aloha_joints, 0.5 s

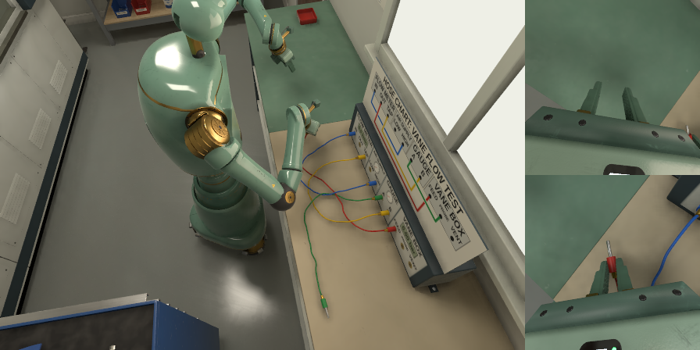R joints 46 25 -57 120 71 -103 52, 434 -19 876, 32 39 -87, 77 -63 0, 14. L joints 114 64 -113 140 94 -101 135, 413 282 969, 38 18 -91, 42 -91 0, 38. Torso joints 303. Base. Camera 200 -803 1813, 1 54 -84, 99 -14 -8
[1.993, 1.118, -1.975, 2.446, 1.641, -1.769, 2.356, 0.35, 0.800, 0.437, -1.000, 2.097, 1.232, -1.797, 0.905, 0.13, 0.303, 0.000, 0.000, 0.000]

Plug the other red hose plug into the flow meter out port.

[1.993, 1.118, -1.975, 2.446, 1.641, -1.769, 2.356, 0.35, 0.834, 0.463, -0.941, 2.084, 1.203, -1.945, 1.269, 0.00, 0.303, 0.000, 0.000, 0.000]
